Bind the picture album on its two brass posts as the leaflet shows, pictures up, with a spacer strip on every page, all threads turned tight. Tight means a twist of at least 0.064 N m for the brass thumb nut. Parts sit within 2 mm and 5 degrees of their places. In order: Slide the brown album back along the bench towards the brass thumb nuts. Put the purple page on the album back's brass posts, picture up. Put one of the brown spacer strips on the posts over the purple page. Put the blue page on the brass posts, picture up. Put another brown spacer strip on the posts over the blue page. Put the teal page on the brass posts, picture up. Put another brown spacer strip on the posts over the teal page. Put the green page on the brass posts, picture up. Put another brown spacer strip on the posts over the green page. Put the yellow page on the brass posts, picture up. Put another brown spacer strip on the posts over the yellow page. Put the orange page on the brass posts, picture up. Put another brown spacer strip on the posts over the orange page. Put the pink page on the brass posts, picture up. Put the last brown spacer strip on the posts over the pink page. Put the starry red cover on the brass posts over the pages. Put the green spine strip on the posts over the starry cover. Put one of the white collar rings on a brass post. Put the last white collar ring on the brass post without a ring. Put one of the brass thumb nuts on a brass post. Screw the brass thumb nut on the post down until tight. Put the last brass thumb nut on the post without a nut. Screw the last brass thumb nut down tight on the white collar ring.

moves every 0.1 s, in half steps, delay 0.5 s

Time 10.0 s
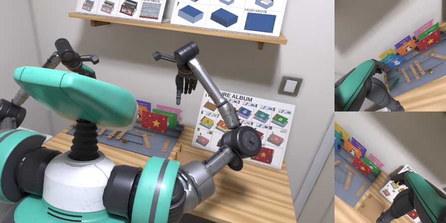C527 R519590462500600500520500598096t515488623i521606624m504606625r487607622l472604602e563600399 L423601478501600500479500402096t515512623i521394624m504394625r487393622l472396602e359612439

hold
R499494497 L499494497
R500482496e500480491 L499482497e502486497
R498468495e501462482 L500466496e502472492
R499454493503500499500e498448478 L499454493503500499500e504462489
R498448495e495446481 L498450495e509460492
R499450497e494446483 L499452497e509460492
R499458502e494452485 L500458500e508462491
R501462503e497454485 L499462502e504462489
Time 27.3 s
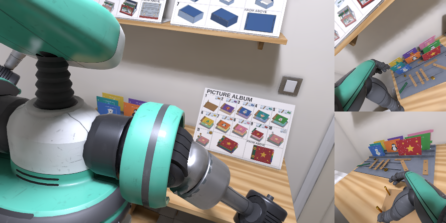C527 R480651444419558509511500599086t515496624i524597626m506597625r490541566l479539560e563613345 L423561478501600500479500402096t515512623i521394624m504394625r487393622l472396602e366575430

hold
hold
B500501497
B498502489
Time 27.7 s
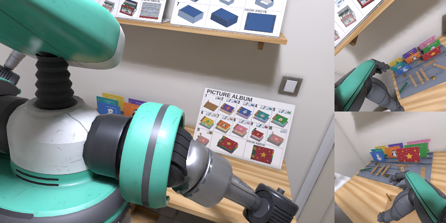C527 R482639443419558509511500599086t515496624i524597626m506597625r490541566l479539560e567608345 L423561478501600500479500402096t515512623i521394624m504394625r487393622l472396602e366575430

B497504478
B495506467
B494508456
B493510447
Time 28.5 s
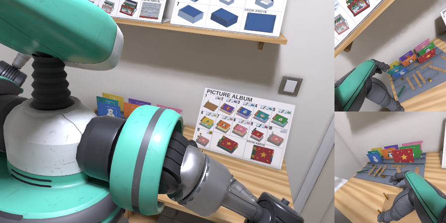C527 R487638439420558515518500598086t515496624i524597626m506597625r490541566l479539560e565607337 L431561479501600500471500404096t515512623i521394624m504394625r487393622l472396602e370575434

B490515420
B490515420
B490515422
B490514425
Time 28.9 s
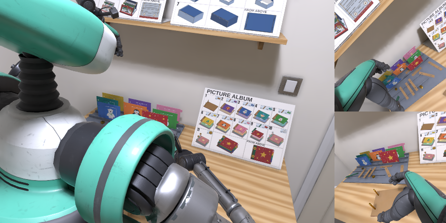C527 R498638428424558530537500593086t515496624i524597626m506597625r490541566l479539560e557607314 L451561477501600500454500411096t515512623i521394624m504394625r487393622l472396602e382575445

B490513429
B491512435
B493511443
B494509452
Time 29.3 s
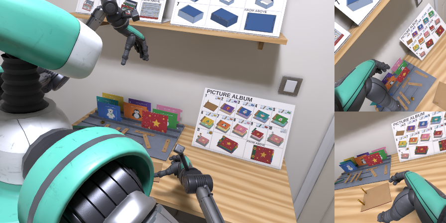C527 R510638411433558547558500582086t515496624i524597626m506597625r490541566l479539560e539607287 L475561470501600500434500425096t515512623i521394624m504394625r487393622l472396602e400575455

B495507462
B496505473
B498503485
hold
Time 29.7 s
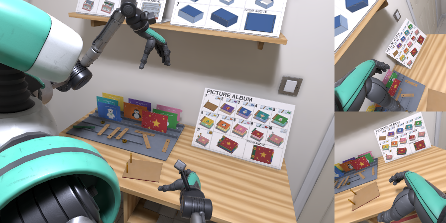C527 R515638395444558560573500568086t515496624i524597626m506597625r490541566l479539560e519607266 L494561460501600500420500440096t515512623i521394624m504394625r487393622l472396602e418575460

hold
hold
hold
hold
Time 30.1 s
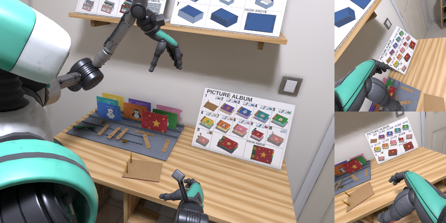C527 R517638386451558565580500561086t515496624i524597626m506597625r490541566l479539560e505607257 L502561453501600499414500448096t515512623i521394624m504394625r487393622l472396602e428575461

R500496504498492495500
R500494509496484486500
R499488518495470476500
R500484525491460467500
R499480530489452462500
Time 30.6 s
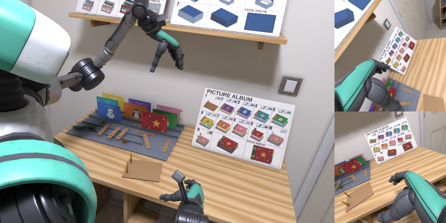C527 R517638386451558565580500560086t515496624i524597626m506597625r490541566l479539560e504607257 L503561453501600499414500449096t515512623i521394624m504394625r487393622l472396602e429575462

R499480530490450460500
R498480529490448460500
R495482529489448459500
R497480530489450459500
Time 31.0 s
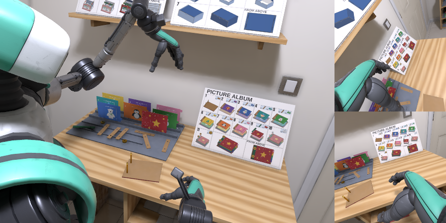C527 R517637388449564558572494570086t515496624i524597626m506597625r490541566l479539560e508606260 L503561453501600499414500449096t515512623i521394624m504394625r487393622l472396602e429575462

R495480529489450459500
R495480529490450460500
R493482528490450460500
R494482527490452460500
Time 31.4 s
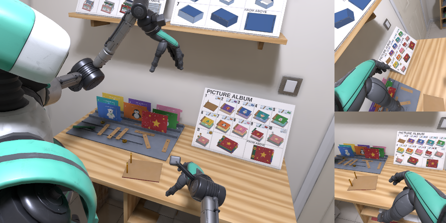C527 R517634394454582534539484591086t515496624i524597626m506597625r490541566l479539560e516606272 L503561453501600499414500449096t515512623i521394624m504394625r487393622l472396602e429575462

R495484525491454463500
R496488519492466473500
R498492512494478483500
R497496505498490492500
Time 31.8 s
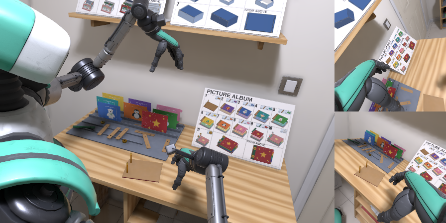C527 R516630399472595513498486599086t515496624i524597626m506597625r490541566l479539560e522604287 L503561453501600499414500449096t515512623i521394624m504394625r487393622l472396602e429575461

hold
hold
R501500498500500500500
hold
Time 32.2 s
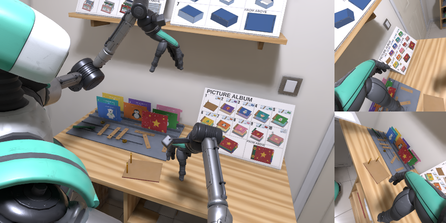C527 R516627404496600501464498593086t515496624i524597626m506597625r490541566l479539560e525599300 L503561453501600499414500449096t515512623i521394624m504394625r487393622l472396602e429575461

hold
Lr500502500
Li501500500m501500500r500520501l501508504
Li502500500r501551487l503537506
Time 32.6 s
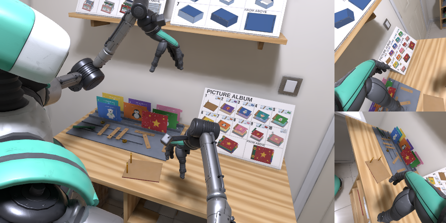C527 R516627405500600500460500592086t515496624i524597626m506597625r490541566l479539560e526598302 L503561453501600499414500449096t515512623i521394624m504394625r487393622l472396602e429575462

Li502500500m502500500r502561457l507561486
Lr502539448l506551460
Lr502513465l504524457
Lr501501488l500503476
Ll500500492
L499500502501500498500t500498501i500506501m500503500r500499496l500499495
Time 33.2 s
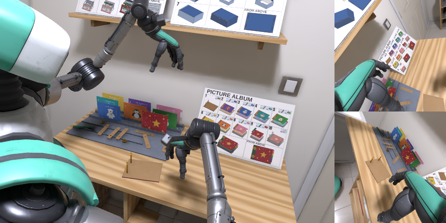C527 R516627405500600500460500592086t515496624i524597626m506597625r490541566l479539560e526598302 L503561453501600499414500449096t515512623i522395624m505394625r488420621l473411608e429575462

L495510513503500490500t500492501i500511501m500508500e471508511
L489522531508500482500t500489501i501514500m500512500e435518521
L480542555513500468500t500487501i501512500m500512500e392542524
L474558575517498457500t500488500i500512500m500512500e352558517
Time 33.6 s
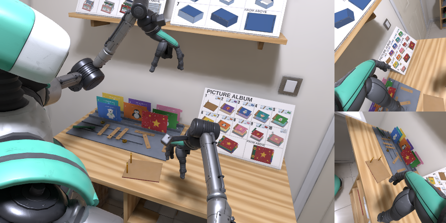C527 R516627405500600500460500592086t516496624i524597626m506597625r490541566l479539560e526598302 L503561453501600499414500449096t515512623i523394624m506394625r490460570l479462565e429575462

L471568584516494456500t500488500i500513500m500512500
L471568587513492461500t500489500i500512500m500512500
L473568588508488474500t500489500i500512500m500512500e382506481
L477570590499482486500t500490500i500512500m500512500e420496482
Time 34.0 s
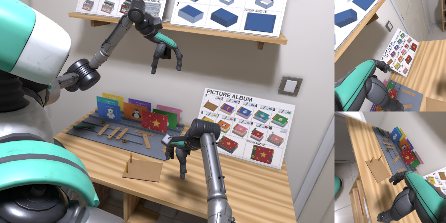C527 R516627404500600500460500592086t516496624i524597626m506597625r490541566l479539560e526598302 L502563456507600503415507449085t515504624i523406625m506402625r490459566l478461560e422577464

L479574594492476493500t500490500i500511500m500512500
L478574596490476494500t500490500i500505500m500511500
L476574595489476496500t500490500i500503500m500505500
L475574594490476497500t500496500m500503500
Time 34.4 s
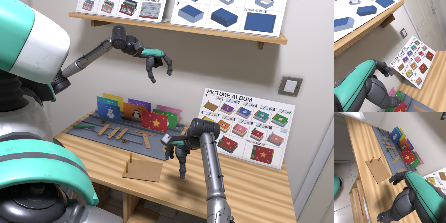C527 R516627405500600500460500592086t516496624i524597626m506597625r490541566l479539560e526598302 L498576474536592514423538448054t515489625i524423625m506418625r490459566l478461560e390586465

L477572593490474497500
L477572593490474497500t500496499i499503499m500504499r500500499l500500499
L477574593490476497500t500498500i499500500m500501500r500501500
L477574593490476497500t500497499i500501499m500501499
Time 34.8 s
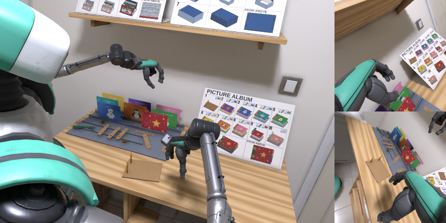C527 R516627404500600500460500592086t516496624i524597626m506597625r490541566l479539560e526598302 L494591493541590516435541436027t515477625i524436625m506433625r490459566l478461560e377585462

L478574591491476495500t499500500i501499500m500499500r500500501
L479572589491476495500
L480570588490476497500i500499501
L483564582490476497500
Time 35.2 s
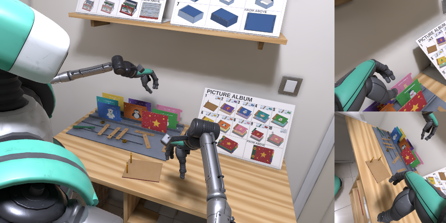C527 R516627405500600500460500592086t516496624i524597626m506597625r490541566l479539560e526598302 L489606514540590516449537422019t515471624i524437625m506437625r490459566l478460560e377590461

L487552564494482499500
L492534542497488498500
L498514520
L502502505
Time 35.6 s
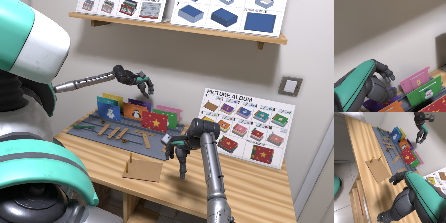C527 R516627405500600500460500592086t516496624i524597626m506597625r490541566l479539560e526598302 L484622534541590516465532412017t515470624i524437625m506437625r490460566l478461559e384598460

hold
hold
hold
hold
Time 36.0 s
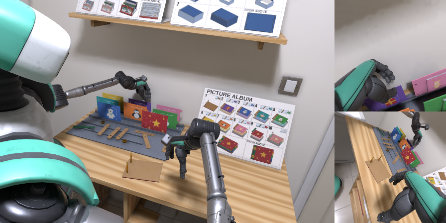C527 R516627405500600500460500592086t515496624i524597626m506597625r490541566l479539560e526598302 L480633549540590516477527406018t515470624i524437626m506437625r490460567l478461559e394602460

hold
L501498498
hold
hold
hold
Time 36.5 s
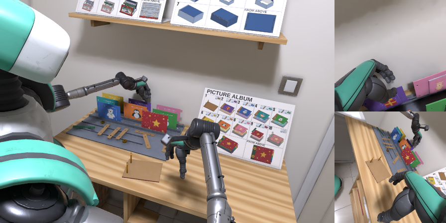C527 R516627405500600500460500592086t516496624i524597626m506597625r490541566l479539560e526598302 L481634550540590516478527406018t515470624i524437626m506437625r490460567l478461559e395603460

L503506499
L503514499
L504526498501500498500
L506534497
L506530497499500497500
L504520498t500498500i500504500m500502500
L500508500t500495500i500506500m500504500
L500502500i500506499m500504500
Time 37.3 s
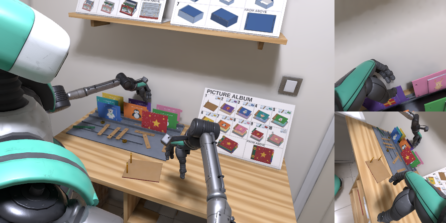C527 R516627405500600500460500592086t516496624i524597626m506597625r490541566l479539560e526598302 L481635550540590516478527406018t515470624i524437626m506437625r490460567l478461559e395603459

Lt500496500i500506499m500504500
L501500498500498500500t500496500i500505500m500504500
Lt500496500m500504500
L500498500500500500500t500496500i500504500m500504500
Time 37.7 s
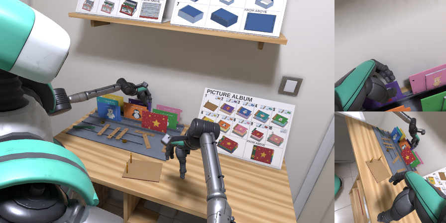C527 R516627405500600500460500592086t515496624i524597626m506597625r490541566l479539560e526598302 L482641549542589516479527406017t515469624i524438626m506437625r490460567l478461559e397605458

Lt500496500i500501500m500505500
Lt501500500i500502500m500502500
Lt501493497i499504498m500501498r500500499
Lt501487495i498508497m500504497r500500497l501500498
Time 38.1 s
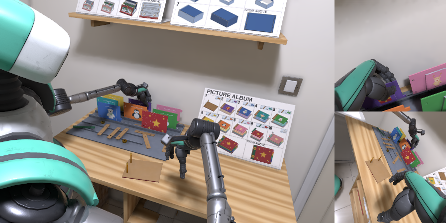C527 R516627405500600500460500592086t515496624i524597626m506597625r490541566l479539560e526598302 L482642549542589516479527406005t515464624i524445625m506443625r490460567l478461559e397606458

L500492500t502483493i497509496m500506496
L500482500r500500497l501500497
L500466500t502485494m499506497r500500497e491484508
L498458499r500500497l500500498
L498458499r500500497l500500498
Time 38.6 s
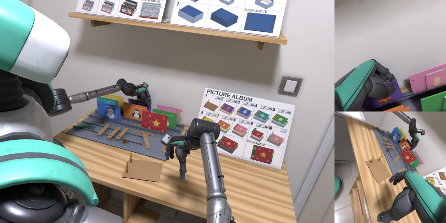C527 R516627405500600500460500592086t515496624i524597626m506597625r490541566l479539560e526598302 L482641549542589516479527406000t515461624i524447626m506446625r490460566l478461559e397606458

L500466500
L500480500r500500497l500499498
hold
hold
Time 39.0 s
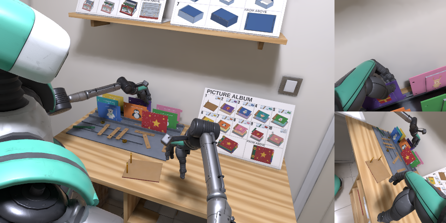C527 R516627405500600500460500592086t516496624i524597626m506597625r490541566l479539560e526598302 L483638549542589516479527406000t515459623i523448625m507447624r490460562l479460556e396604459

Lr499499499l500499498
L500496500
L498482495
L496464486r500499499
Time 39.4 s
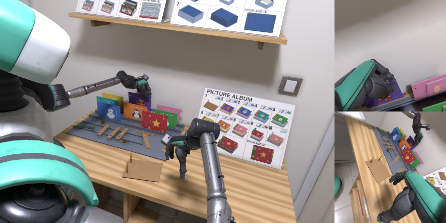C527 R516627405500600500460500592086t516496624i524597626m506597625r490541566l479539560e526598302 L482631549542589516479527406000t515459623i523448625m506447624r491460559l479460554e395602460

L490438476
L486410467
L485396462500500500500r500498499
L486392460
L492404454495500502500
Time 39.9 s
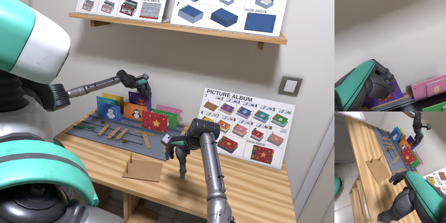C527 R516627405500600500460500592086t516496624i524597626m506597625r490541566l479539560e526598302 L482630549542589516479527406000t515459623i523448625m506447624r490459557l478459551e395601460

L499426449487500502500
L510468437474498506500
L522510425463496509500
L534542416455496511500e540512502
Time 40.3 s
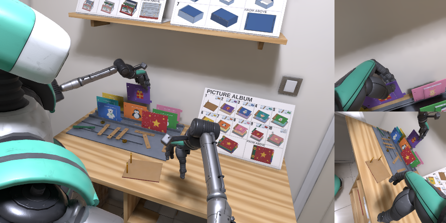C527 R516627405500600500460500592086t515496624i524597626m506597625r490541566l479539560e526598302 L480613542542589517479528406000t515459623i523448625m506447624r490458556l478459551e388596461

L538556413449498513500e547514502
L537562411447498512500
L537562411449496513500
L537562411448496514500
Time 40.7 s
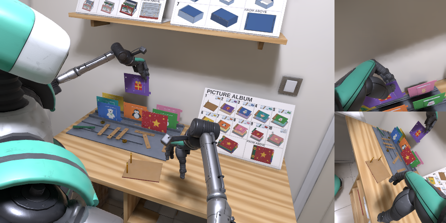C527 R516627405500600500460500592086t516496624i524597626m506597625r490541566l479539560e526598302 L479598531540591509480518404000t515459623i523448625m506447624r490457556l478459551e387592463

L537562411448496514500
L535564410449496513500
L535566410449496513500
L534566411449496513500
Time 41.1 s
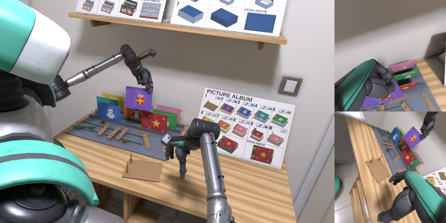C527 R516627405500600500460500592086t515496624i524597626m506597625r490541566l479539560e526598302 L486609511532592477482483403000t515459623i523448625m506447624r490457556l478459551e396595463

L534566411451496514500t501486495
L534566411451496514500
L533566409449496513500
L531564412452496512500
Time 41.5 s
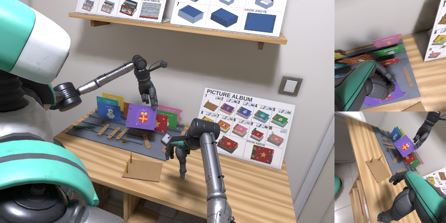C527 R516627405500600500460500592086t516496624i524597626m506597625r490541566l479539560e526598302 L493623491525580445488447416000t515459623i523448625m506447624r490457556l478459551e407601460

L527560419457496510500
L521546438468498507500
L514530460478498506500
L506512481489498503500
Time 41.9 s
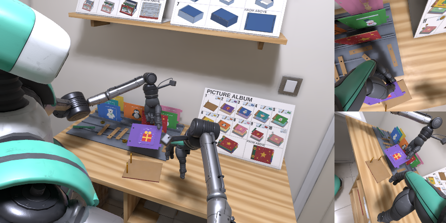C527 R516627405500600500460500592086t516496624i524597626m506597625r490541566l479539560e526598302 L501636471520557420497419442000t514460624i523448625m506447624r490457556l478459551e417608455

hold
L500498500
hold
L500500500
